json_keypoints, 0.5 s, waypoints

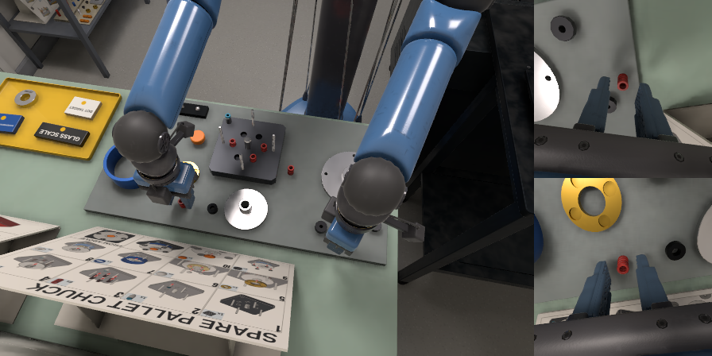R 649 -217 46, 0 0 -100, -9 100 0, 32. L 641 112 59, 0 0 -100, 97 -26 0, 32. Base. Camera 853 40 659, -44 -14 -89, -29 96 -1
{"right": {"points": [648.9, -216.5, 166.5, 651.0, -243.0, 46.6, 646.6, -191.0, 46.4]}, "left": {"points": [640.7, 112.5, 178.8, 665.7, 105.5, 58.9, 615.6, 118.8, 58.8]}, "base": [0.0, 0.0, 0.000]}

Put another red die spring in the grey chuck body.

{"right": {"points": [649.0, -216.7, 156.9, 651.3, -243.2, 37.0, 646.8, -191.2, 36.8]}, "left": {"points": [640.2, 112.2, 178.8, 665.2, 105.2, 58.8, 615.0, 118.5, 58.8]}, "base": [0.5, 0.1, 0.000]}
